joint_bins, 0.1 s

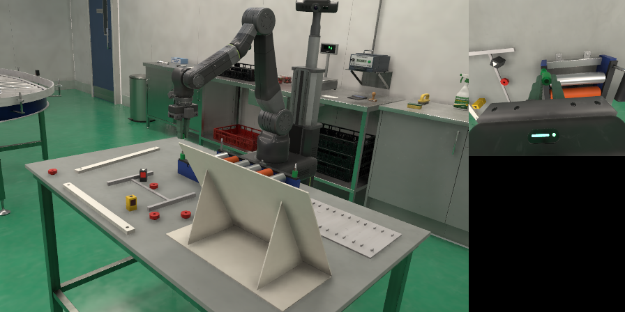R joints 6 26 92 0 61 84, 490 -111 155, 1 0 -100, -100 0 -1, 17. Torso joints 456. Base. Camera 1420 1067 569, -69 -66 -31, -71 71 6

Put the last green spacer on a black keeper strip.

128 117 141 128 126 128 15 128 128 128 128
